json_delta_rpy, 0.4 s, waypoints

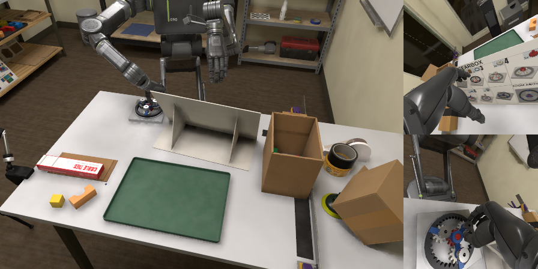R 453 -156 61, 1 -1 -100, -60 80 -2, 30, tips 15 26 124, 20 73 126, 4 69 125, -13 67 122, -28 69 109. L 621 82 305, 0 0 -100, -100 0 0, 96, tips 15 12 123, 21 -106 124, 4 -106 125, -13 -107 122, -28 -104 102. Base. Camera 1589 -77 871, -73 10 -67, 11 99 2

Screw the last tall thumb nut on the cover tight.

{"right": {"position": {"x": -1.1, "y": -1.8, "z": 0.9}, "rotation": {"roll": 0.0, "pitch": -0.1, "yaw": 0.3}, "grip": 0.33, "thumb": {"thumb_x": 1.0, "thumb_y": -2.1, "thumb_z": 0.2}, "index": {"index_x": 1.6, "index_y": -2.8, "index_z": -0.6}, "middle": {"middle_x": 0.0, "middle_y": 0.8, "middle_z": 0.0}, "ring": {"ring_x": 0.0, "ring_y": 2.7, "ring_z": 0.0}, "little": {"little_x": 0.0, "little_y": 2.2, "little_z": 0.0}}, "left": {"position": {"x": -0.1, "y": -0.4, "z": 0.1}, "rotation": {"roll": 0.1, "pitch": -0.1, "yaw": 0.0}}, "base": {"forward": 0.1, "left": 0.1, "turn_left": 0.0}}
